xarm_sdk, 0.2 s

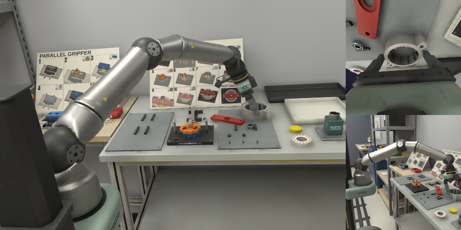R 585 -516 38, 1 -39 -92, 100 3 0, 110. Base. Camera -603 -403 518, 91 16 -39, 14 -99 -10
arm.set_servo_cartesian([585.0, -515.7, 37.6, -179.9, 23.1, 91.9])
arm.set_gripper_position(850)
base.move(0.0, 0.0, 0.0)

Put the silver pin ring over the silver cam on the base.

arm.set_servo_cartesian([585.0, -515.7, 30.6, -179.9, 23.1, 91.9])
base.move(0.0, 0.1, 0.0)
